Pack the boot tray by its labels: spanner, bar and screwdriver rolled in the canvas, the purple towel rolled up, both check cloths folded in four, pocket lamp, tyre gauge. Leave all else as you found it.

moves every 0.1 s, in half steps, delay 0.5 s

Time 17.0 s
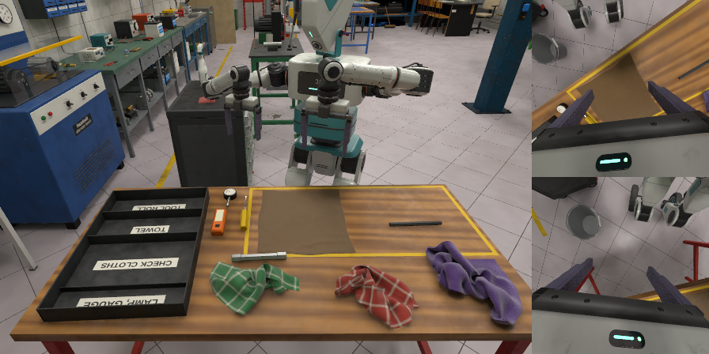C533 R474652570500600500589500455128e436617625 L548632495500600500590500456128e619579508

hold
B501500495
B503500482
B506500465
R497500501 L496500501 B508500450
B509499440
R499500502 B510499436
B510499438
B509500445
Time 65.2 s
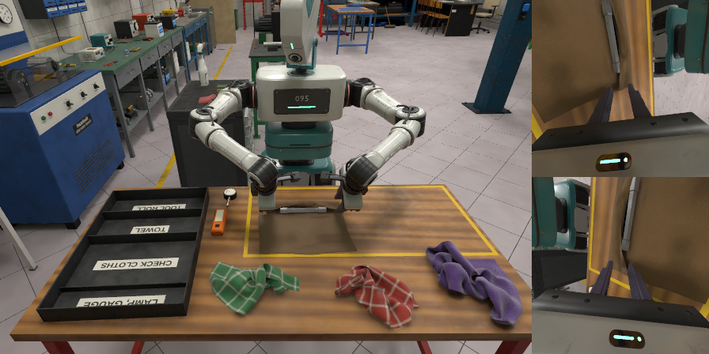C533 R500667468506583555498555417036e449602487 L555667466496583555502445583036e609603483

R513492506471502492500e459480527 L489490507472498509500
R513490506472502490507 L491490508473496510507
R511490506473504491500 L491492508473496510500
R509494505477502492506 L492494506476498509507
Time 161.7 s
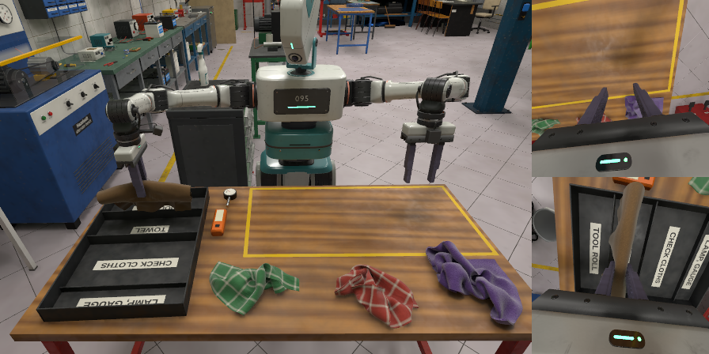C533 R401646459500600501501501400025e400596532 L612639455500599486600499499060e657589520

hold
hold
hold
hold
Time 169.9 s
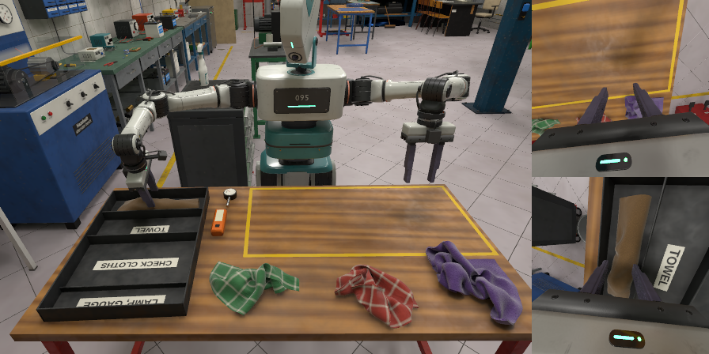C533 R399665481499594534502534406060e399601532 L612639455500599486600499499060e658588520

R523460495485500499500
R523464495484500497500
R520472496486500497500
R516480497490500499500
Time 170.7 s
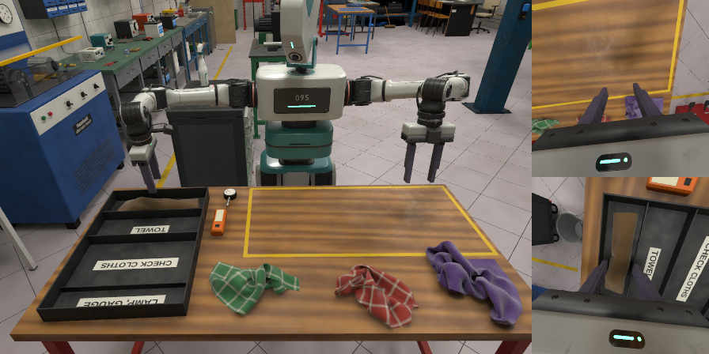C533 R405650478499599512503512401060e396599542 L612639455500599486600499499060e658588520

L504504489498500499508
L508508475494500500515
L510514465494500500500
L513516460492500499522
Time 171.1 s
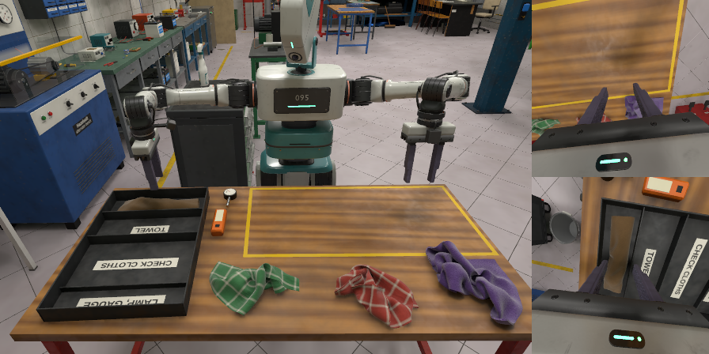C533 R406648478499600508503508400060e395599545 L612639455500599486600499499060e658588520

L514520452491500501500
L516522446491500501507
L518524441489500501500
L519524437490500499507
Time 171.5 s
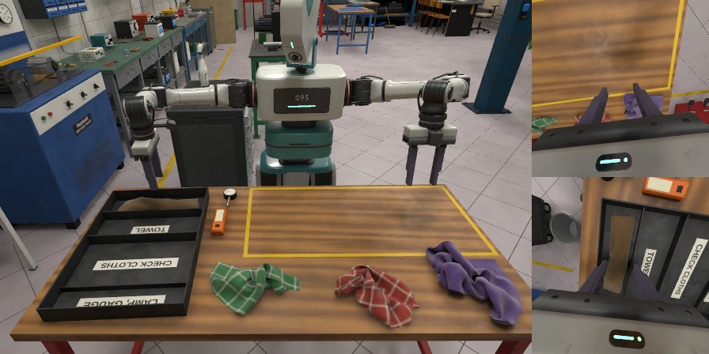C533 R406649478499600508503508400060e395599545 L613639452500599484600499499060e657589520

L522524436490500499500
L520524435489500501508
L519524437489500501500
L517522436489500501507
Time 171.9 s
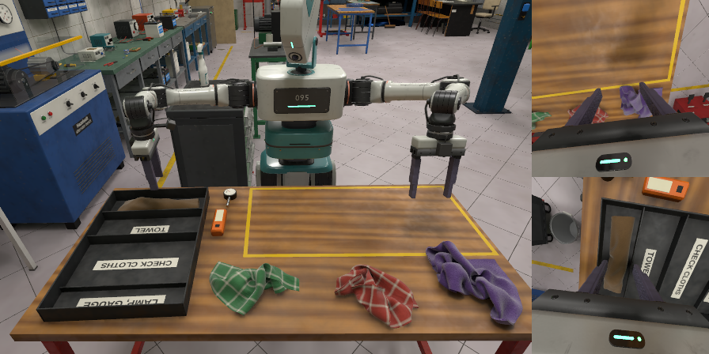C533 R406649478499600508503508400060e395599545 L617644440500597478600500499089e656591517

L514522439489500501500e484504480
L512520445490500499507
L510516451490500499500
L510516457490500499507
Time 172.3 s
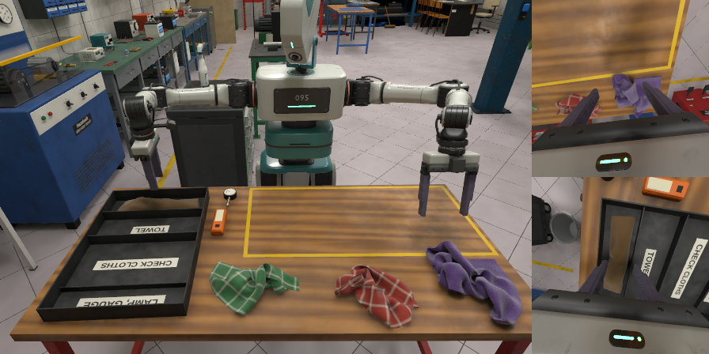C533 R406649478499600508503508400060e395599545 L621649428500596472600500499104e653593513

L510512465492500499500
L508508475494500500500
L504504489496500501500
hold
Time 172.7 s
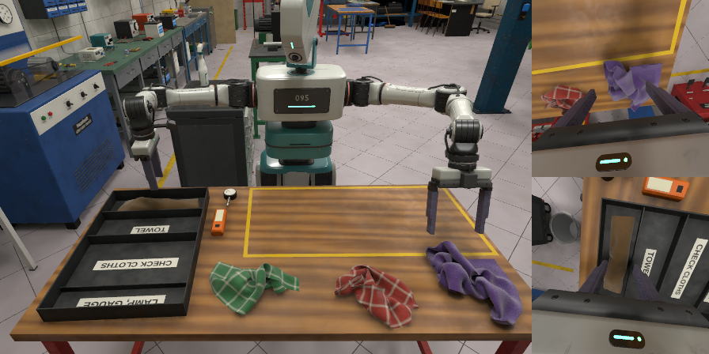C533 R406649478499600508503508400060e396599545 L624654415500594465600500498118e649594507

L500500500
hold
L498502499500500500497
L497514497
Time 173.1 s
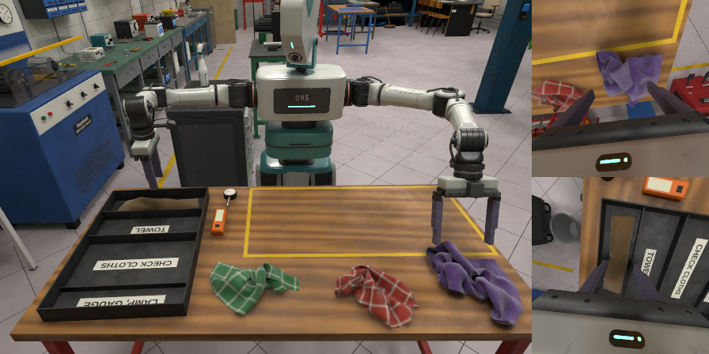C533 R406649478499600508503508400060e396599545 L626657406500592460600500498125e647596505

L491528495500500500494
L489542490
L487548487498498499497
L489550488
L491544491500500500500
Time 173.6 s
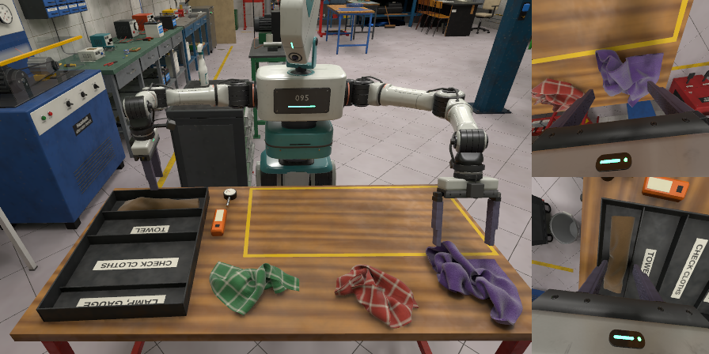C533 R406649478499600508503508400060e396599545 L626658406500591459600500498125e647597505

L495536490
L499532491
L501526490
L501524490500500500497
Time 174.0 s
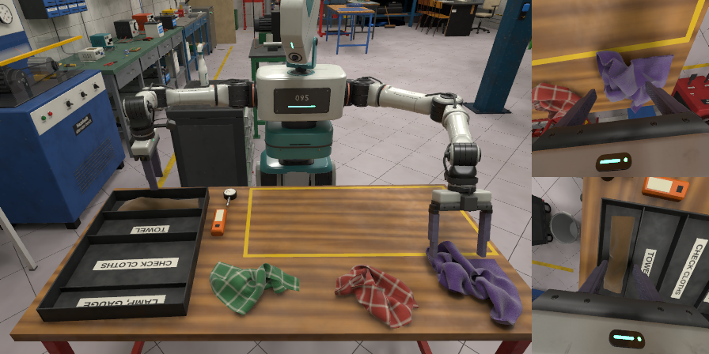C533 R406649478499600508503508400060e396599545 L623667404500591459600499499115e645600503

L499518491
L499512496
L501506498500500500507
L502502501
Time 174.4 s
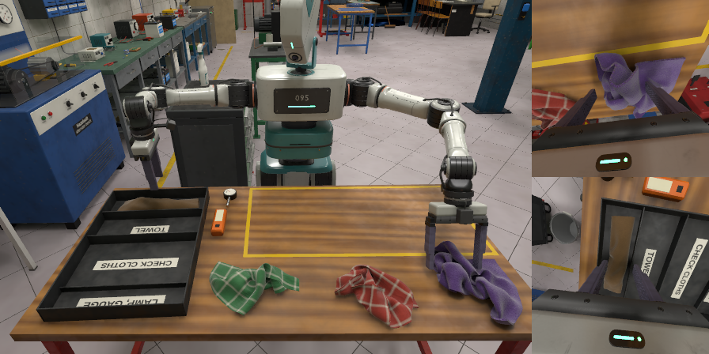C533 R406649478499600508503508400060e396599545 L623675402500591459600499499115e643604500

hold
L500498500498500499481
hold
L503500499
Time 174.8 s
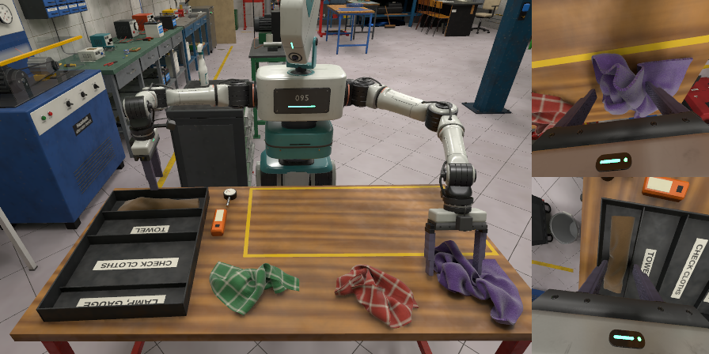C533 R406649478499600508503508400060e396599545 L623679400500591459600500499115e641606499

hold
hold
hold
L498500499500500500482
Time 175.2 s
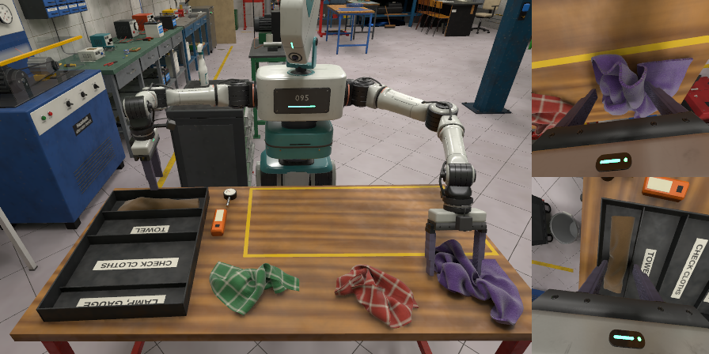C533 R406649478499600508503508400060e396599545 L623679400500591459600499499112e641606499

L500500500
L504500501500500500490
L506500500500500500490
L504500499500500500490
